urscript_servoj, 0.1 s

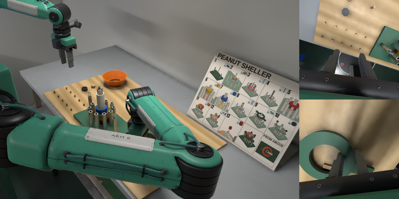R joints 78 59 -92 121 -101 83 -47, 475 -261 32, 0 0 -100, -94 -35 0, 25. L joints 119 46 -114 115 107 -80 63, 516 210 201, 0 0 -100, 0 -100 0, 44. Torso joints 627. Camera -71 -777 723, 63 55 -54, 66 -75 1
servoj([1.3676, 1.0213, -1.6056, 2.1167, -1.7709, 1.4496, -0.8141]) # right
rq_move(197) # right
servoj([2.0787, 0.8088, -1.9947, 2.0054, 1.8653, -1.3904, 1.0932]) # left
rq_move(153) # left
set_torso([0.627])

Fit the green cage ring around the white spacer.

servoj([1.4040, 1.0303, -1.5755, 2.1329, -1.7265, 1.4889, -0.8146]) # right
rq_move(255) # right
servoj([2.0793, 0.8095, -1.9947, 2.0066, 1.8650, -1.3903, 1.0938]) # left
